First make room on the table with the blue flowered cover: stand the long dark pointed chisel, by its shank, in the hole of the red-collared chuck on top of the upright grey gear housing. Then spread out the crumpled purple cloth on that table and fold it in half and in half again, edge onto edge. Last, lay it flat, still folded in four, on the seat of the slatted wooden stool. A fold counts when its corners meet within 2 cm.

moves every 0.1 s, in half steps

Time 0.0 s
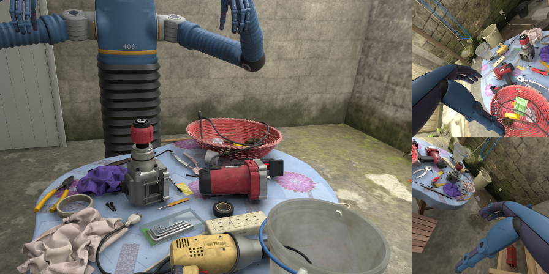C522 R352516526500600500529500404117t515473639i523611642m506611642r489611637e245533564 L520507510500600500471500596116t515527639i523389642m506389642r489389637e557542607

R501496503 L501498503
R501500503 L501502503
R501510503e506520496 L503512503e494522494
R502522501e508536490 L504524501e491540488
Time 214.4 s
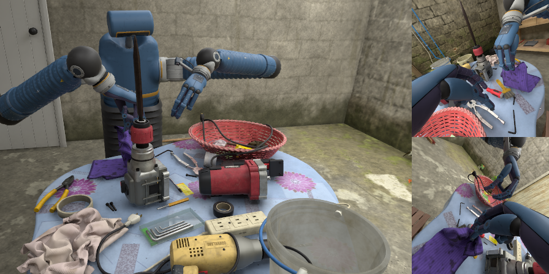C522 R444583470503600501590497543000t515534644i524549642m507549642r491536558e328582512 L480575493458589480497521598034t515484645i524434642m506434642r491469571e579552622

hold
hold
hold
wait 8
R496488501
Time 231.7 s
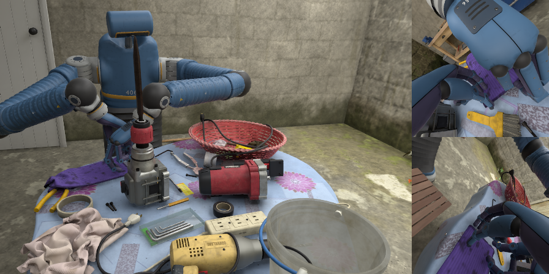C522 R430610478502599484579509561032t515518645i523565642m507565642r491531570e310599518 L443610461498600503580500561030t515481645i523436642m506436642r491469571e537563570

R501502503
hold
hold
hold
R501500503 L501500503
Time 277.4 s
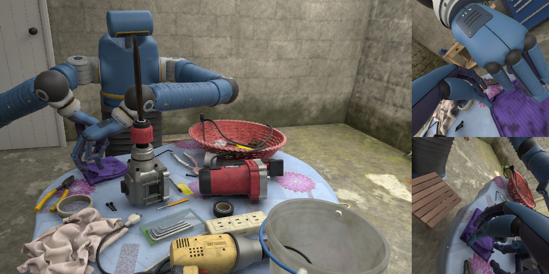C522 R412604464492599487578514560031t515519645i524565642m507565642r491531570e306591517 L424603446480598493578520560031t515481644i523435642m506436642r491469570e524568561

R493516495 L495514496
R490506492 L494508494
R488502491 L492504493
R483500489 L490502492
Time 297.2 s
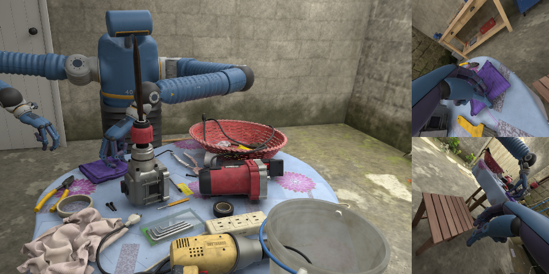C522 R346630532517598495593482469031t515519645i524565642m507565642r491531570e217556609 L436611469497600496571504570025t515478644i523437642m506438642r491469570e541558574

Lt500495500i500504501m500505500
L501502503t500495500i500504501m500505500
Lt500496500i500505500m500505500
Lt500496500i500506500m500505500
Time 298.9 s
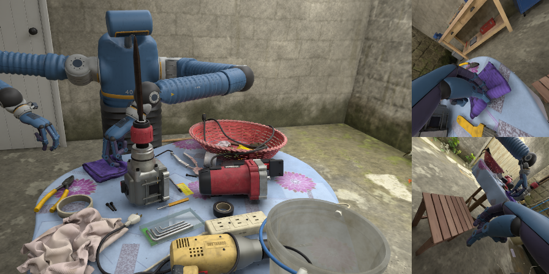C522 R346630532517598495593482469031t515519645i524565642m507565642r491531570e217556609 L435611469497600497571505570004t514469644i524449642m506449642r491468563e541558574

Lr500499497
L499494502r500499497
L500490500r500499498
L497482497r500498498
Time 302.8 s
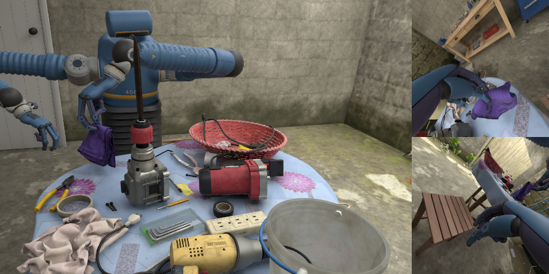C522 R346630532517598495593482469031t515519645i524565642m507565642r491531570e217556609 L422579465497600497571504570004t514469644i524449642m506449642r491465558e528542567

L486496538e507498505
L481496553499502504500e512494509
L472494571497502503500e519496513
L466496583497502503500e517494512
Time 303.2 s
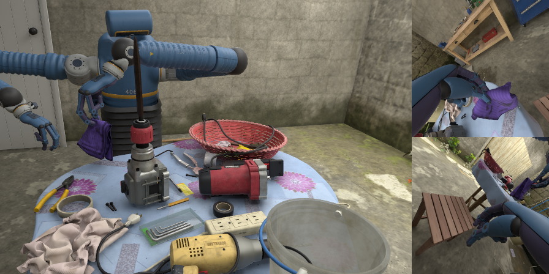C522 R346630532517598495593482469031t515519645i524565642m507565642r491531570e217555609 L417579475495600495572507569004t514469644i524449642m506449642r491465558e532540571

L462502588499502504500e515494512
L460504588499502504500e515496512
L459514585499504504500e510496508
L459530579499502504500
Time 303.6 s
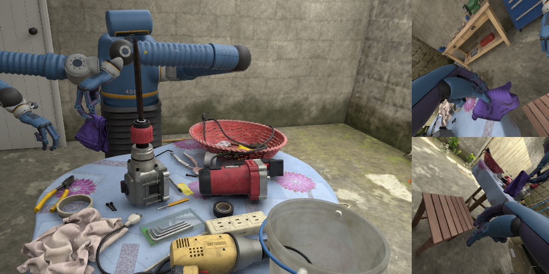C522 R346630532517598495593482469031t515519645i524565642m507565642r491531570e217556609 L407582495493599493573510568004t514469644i524449642m506449642r491465558e536538574

L457550572
L457560565499502502500
L458576557e485528482
L459588549499502502500e486536480
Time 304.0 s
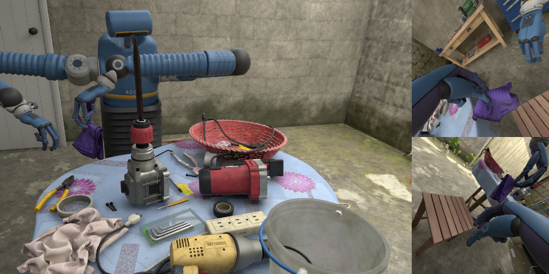C522 R346630532517598495593482469031t515519645i524565642m507565642r491531570e217556609 L398597508492599492573511567004t514469644i524449642m506449642r491465558e535542572

L463592542499502504500
L468598535498504506500
L475604527495504507500e494584481
L480604520493504508500e497590486
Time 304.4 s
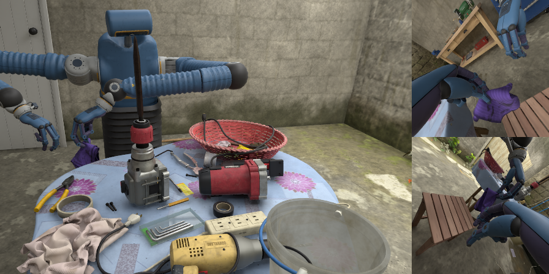C522 R346630532517598495593483469031t515519645i524565642m507565642r491531570e217556608 L391619514487599490574516565004t515468644i524449642m506449642r491465558e534555569

L483604517492506510500e499600491
L484600514492506510500e499604496
L488598510493504508500e498600499
L491588507494504506500e495590502
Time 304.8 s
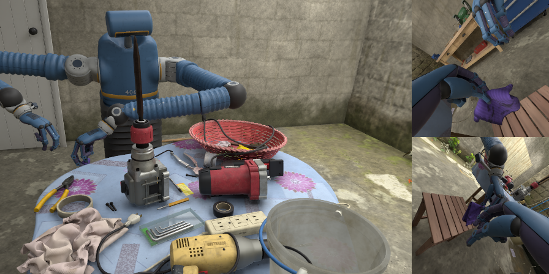C522 R346630532517598495593482469031t515519645i524565642m507565642r491531570e217556609 L387641516481597486576524561004t515468644i524449642m506449642r491465558e534575568

L494576506e494576504
L498568506497502503500e494566504
L499552504
L501540503
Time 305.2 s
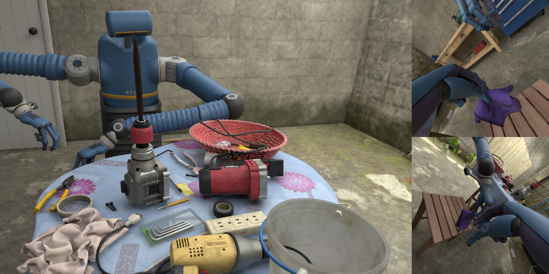C522 R346630532517598495593482469031t515519645i524565642m507565642r491531570e217556609 L386654517479597484576526560004t515468644i524449642m506449642r491465558e534589569

L502522501
L502514501
L502506501
hold
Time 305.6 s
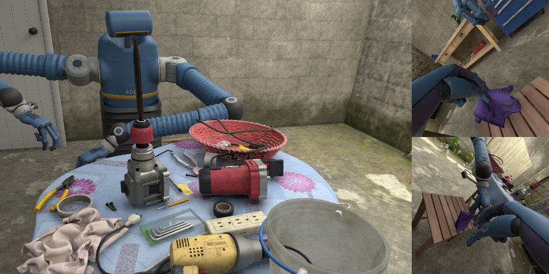C522 R346630532517598495593482469031t515519645i524565642m507565642r491531570e217556609 L387658517479597484576526559004t515468644i524449642m506449642r491465558e533593570

hold
hold
hold
hold
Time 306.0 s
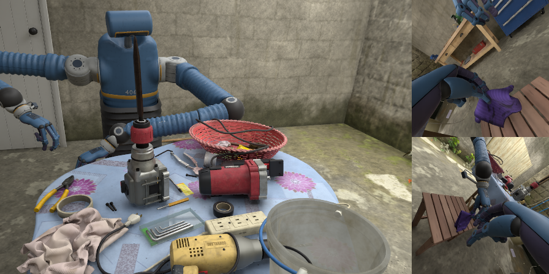C522 R346630532517598495593482469031t515519645i524565642m507565642r491531570e217556609 L387658517479597484576526559004t515468644i524449642m506449642r491465558e533593570

hold
hold
hold
hold
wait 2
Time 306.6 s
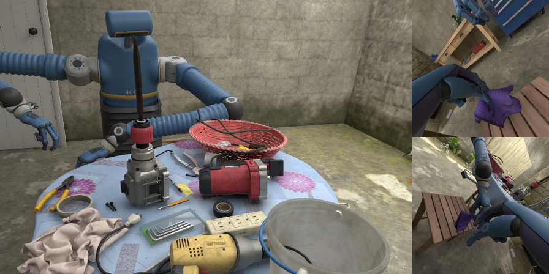C522 R346630532517598495593482469031t515519645i524565642m507565642r491531570e217556609 L387658517479597484576526559004t515468644i524449642m506449642r491465558e534593570

hold
hold
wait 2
L503500503
L506506506
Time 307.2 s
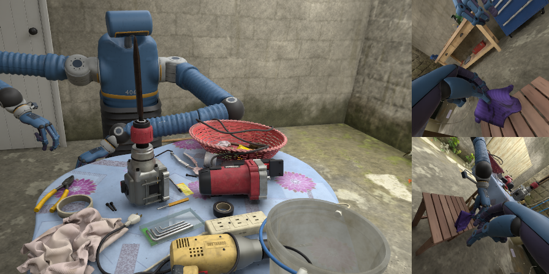C522 R346630532517598495593482469031t515519645i524565642m507565642r491531570e217556609 L387659517479597484576526559004t515468644i524449642m506449642r491465558e534593570

L515512512
L521516518
L526516522e519512518
L530516524e522510521
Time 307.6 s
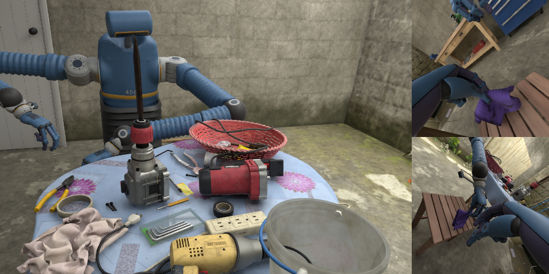C522 R346630532517598495593482469031t515519645i524565642m507565642r491531570e217556609 L391662520479596484576526559004t515468644i524449642m506449642r491465558e537596573

L534516525e525512524
L535518527e527518527
L535520527e527516527
L534522525e525514526
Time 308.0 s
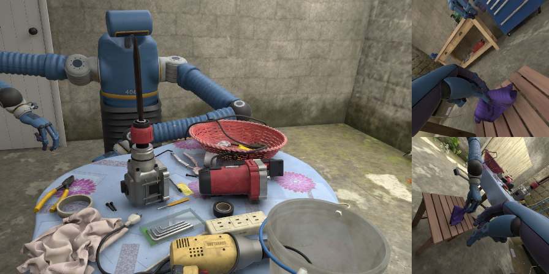C522 R346630532517598495593482469031t515519645i524565642m507565642r491531570e217556609 L398667525479596484576526560004t515468644i524449642m506449642r491465558e544599579

L533524527e525516526
L533526527
L534528525
L532526524501500498500
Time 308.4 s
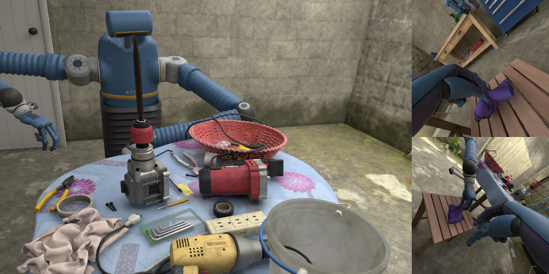C522 R346630532517598495593482469031t515519645i524565642m507565642r491531570e217556609 L405673530479596484576526560004t515468644i524449642m506449642r491465558e550603586

L530526524
L528528523503498497500
L527528520504498495500
L524526517505500493500
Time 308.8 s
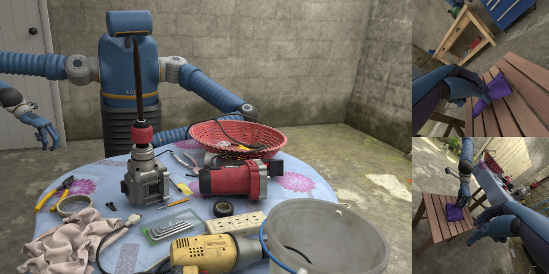C522 R346630532517598495593482469031t515519645i524565642m507565642r491531570e217556609 L411680535482597486576523561004t515468644i524449642m506449642r491465558e554606591

L522524516505500493500e504492501
L520522516505498493500e502492501
L517514512
L510508508503500497500
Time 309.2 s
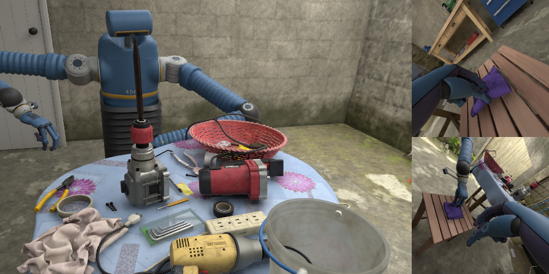C522 R346630532517598495593482469031t515519645i524565642m507565642r491531570e217556609 L415685538486598488576518562004t515468644i524449642m506449642r491465558e555605592

L504504506
hold
hold
hold
hold
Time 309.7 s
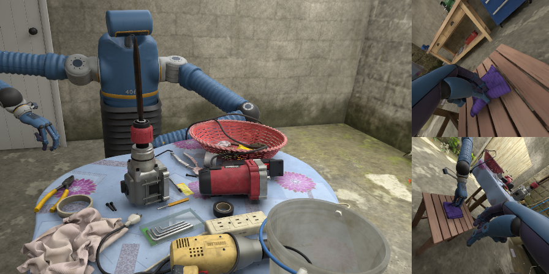C522 R346630532517598495593482469031t515519645i524565642m507565642r491531570e217556609 L416686539487599490577517562004t515468644i524449642m506449642r491465558e555604592

L502502501501500496500
L504506501505500493500t501486499
L505506504505500493500t501493500i499502498m500501498r500501503
L505504504504500495500t500506500i500492499m500491499r500503507
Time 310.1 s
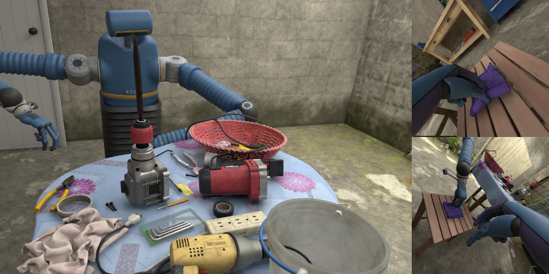C522 R346630532517598495593482469031t515519645i524565642m507565642r491531570e217556609 L417687539491599492577512562005t515468644i523448642m506448642r491466560e554602590

L505502504t500515500i500485500m500485500r500502509
L505498504501502498500t500517500i500486500m500486500r500501507
L506496506t500510500r500501506
L506494506500500500500i500498500m500498500
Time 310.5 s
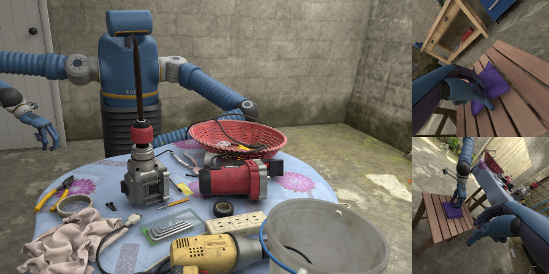C522 R346630532517598495593482469031t515519645i524565642m507565642r491531570e217556609 L418688540492599493578511562037t515484644i523433642m506432642r491468570e554601590

L507496505
L505496504
L505496504
L505496504
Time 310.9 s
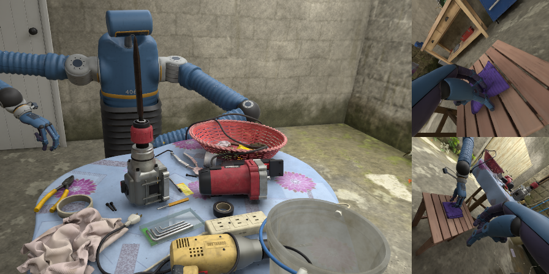C522 R346630532517598495593482469031t515519645i524565642m507565642r491531570e217556609 L419688541492599493578511562036t515484644i523433642m506433642r491468571e555601591

L506496506
L506492506
L508486507
L508476507
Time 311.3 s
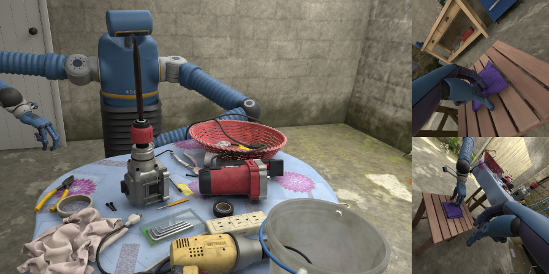C522 R346630532517598495593482469031t515519645i524565642m507565642r491531570e217556609 L421686542492599493578511562036t515484644i523433642m506433642r491468571e556600592

L510468508
L510460508e511468500
L511450510e511460500
L509444510
